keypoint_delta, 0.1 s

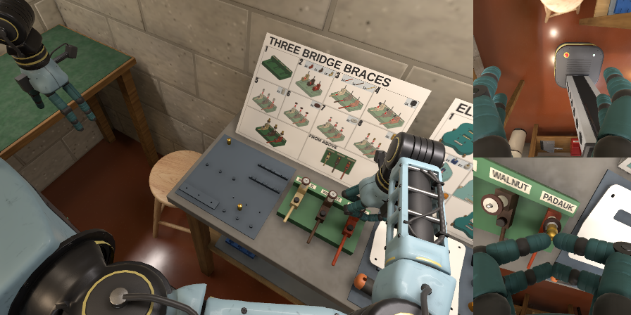R 302 607 290, 0 100 0, 99 0 -14, 1, tips 19 -9 109, 19 9 109, -19 6 108, -19 -6 108. L -392 506 499, 0 100 0, 86 0 -52, 112, tips 19 66 131, 19 -66 131, -19 -66 131, -19 66 131. Base. Camera 1553, 2 81 59, 100 -2 0

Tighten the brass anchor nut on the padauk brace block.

R489502505510499509492499492t500505497i500492495m500496497r500505497 L500500500501500500501500500 B500500500
